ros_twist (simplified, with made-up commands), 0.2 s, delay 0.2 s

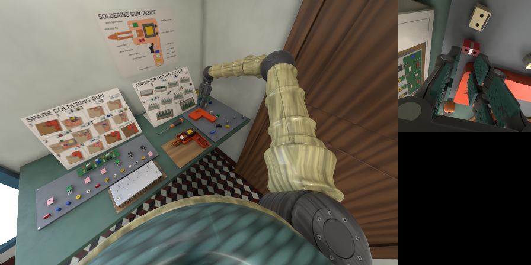R 886 -432 853, -11 34 -93, -96 -29 1, 22. Base. Head -27 47. Camera 123 -37 1454, 61 -30 -73, -45 -89 0

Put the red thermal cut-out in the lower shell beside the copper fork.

twist: {linear: {x: -0.146, y: 0.116, z: 0.112}, angular: {x: 0.00, y: 0.00, z: 0.75}}
gripper: {position: 0.016}
cmd_vel: {linear: {x: 0.000, y: 0.000}, angular: {z: 0.00}}
head: {pan: 0.00, tilt: 0.00}
